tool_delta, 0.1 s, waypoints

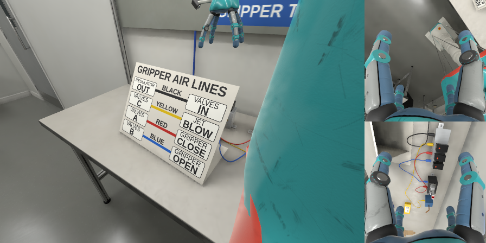R 127 66 534, 7 100 -4, 95 -6 32, 126, tips 0 -73 123, 73 0 123, 0 72 123, -73 0 123. L -311 -183 57, 0 100 0, 54 0 84, 126, tips 0 73 123, 73 0 123, 0 -73 123, -72 0 124. Base. Head -57 35. Camera 415, 0 58 81, 100 0 0

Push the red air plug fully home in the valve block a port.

done
